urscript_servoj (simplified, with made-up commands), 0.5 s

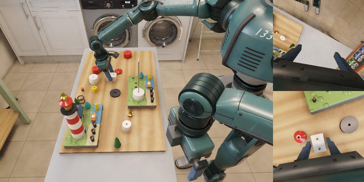R joints 79 40 -112 48 110 -77 22, 512 -392 893, -25 8 -97, 32 95 0, 52. L joints 124 53 -118 111 -71 84 -128, 420 240 1148, 0 0 -100, 0 100 0, 110. Torso joints 504. Base. Camera 582 422 1595, -18 -67 -72, -96 27 -1
right: servoj([1.3792, 0.7035, -1.9469, 0.8298, 1.9190, -1.3509, 0.3819])
right: rq_move(134)
left: servoj([2.1629, 0.9211, -2.0521, 1.9383, -1.2450, 1.4584, -2.2268])
left: rq_move(0)
set_torso([0.504])
set_base([0.000, 0.000, 0.0000])

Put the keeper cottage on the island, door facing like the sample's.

right: servoj([1.3626, 0.7000, -1.9420, 0.8232, 1.9157, -1.3376, 0.3792])
right: rq_move(227)
left: servoj([2.1638, 0.9211, -2.0517, 1.9382, -1.2443, 1.4589, -2.2268])
